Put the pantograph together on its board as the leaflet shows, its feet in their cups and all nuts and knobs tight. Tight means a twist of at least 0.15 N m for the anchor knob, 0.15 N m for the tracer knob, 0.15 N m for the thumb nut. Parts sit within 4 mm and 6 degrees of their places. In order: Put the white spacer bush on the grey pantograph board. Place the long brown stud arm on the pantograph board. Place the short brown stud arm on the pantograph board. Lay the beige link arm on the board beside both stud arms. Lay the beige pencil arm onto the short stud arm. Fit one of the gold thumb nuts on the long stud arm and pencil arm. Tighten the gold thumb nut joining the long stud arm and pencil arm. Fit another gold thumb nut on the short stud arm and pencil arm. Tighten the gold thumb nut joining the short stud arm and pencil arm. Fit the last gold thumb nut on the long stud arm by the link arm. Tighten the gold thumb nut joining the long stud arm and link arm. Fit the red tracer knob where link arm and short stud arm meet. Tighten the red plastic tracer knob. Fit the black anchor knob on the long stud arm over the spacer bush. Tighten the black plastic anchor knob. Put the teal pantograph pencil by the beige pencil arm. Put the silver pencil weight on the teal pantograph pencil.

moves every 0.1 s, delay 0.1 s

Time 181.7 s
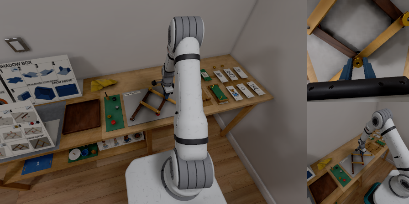C552 R522687405501600500475500597024e524552356 E486553

R500500500500516500500
R500500500500515500500
R500500500500515500500
R500500500501516500500
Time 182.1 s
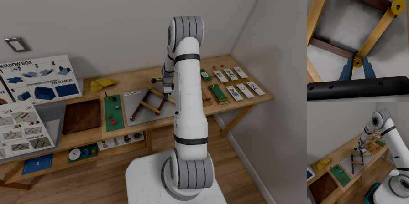C552 R522687405502600500498500600024e524552356 E486553

R500500500501516500500
R500500500500515500500
R500500500500515500500
R500500500500516500500
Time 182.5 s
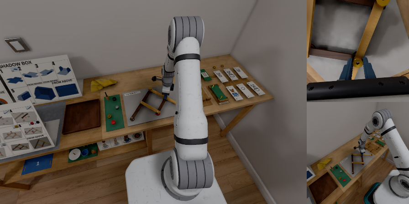C552 R521687405502600500521499598024e524552356 E486553

R500500500500513500500
hold
R500500500500502500500
hold
